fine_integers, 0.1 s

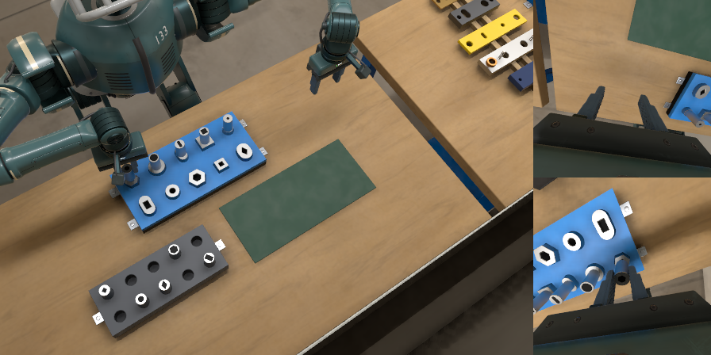R 297 -145 100, 0 0 -100, -18 -98 0, 24. L 360 379 157, 0 0 -100, 1 -100 0, 60. Base. Camera 882 -210 1253, -31 27 -91, 53 84 6
29720,-14493,10036,31271,-2869,-38,2408,35978,37922,15654,31377,223,-63,5956,0,0,0

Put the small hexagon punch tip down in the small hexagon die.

29720,-14493,9836,31271,-2875,-22,71,35988,37900,15666,31376,225,-61,5956,-22,13,0
